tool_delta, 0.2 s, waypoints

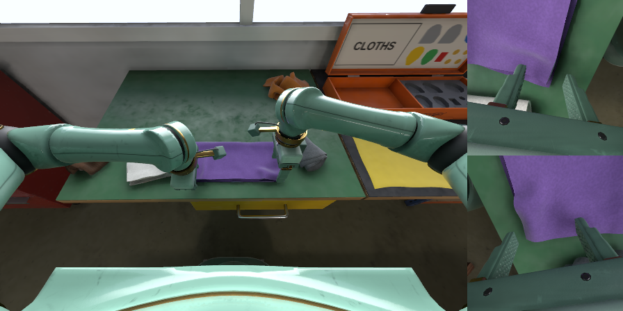R 132 441 244, 0 100 -9, -1 9 100, 75. L -116 448 218, -1 98 20, 0 20 -98, 50. Base. Head 0 57. Camera 1279, 0 84 54, 100 0 0

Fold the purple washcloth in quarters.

R500498499498500500508 L500500498494501500506 B500500500 E501500
